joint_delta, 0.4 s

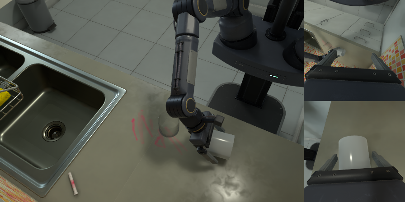R joints 0 64 12 57 6 65 84, 603 -20 36, -12 58 -80, 98 18 -2, 110. L joints 2 -44 4 136 3 60 4, 244 201 239, 47 -31 -83, -5 92 -38, 110. Torso joints 501. Camera 1028 32 855, -48 -34 -81, -50 86 -7

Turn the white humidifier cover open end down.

R540521530489533510460464
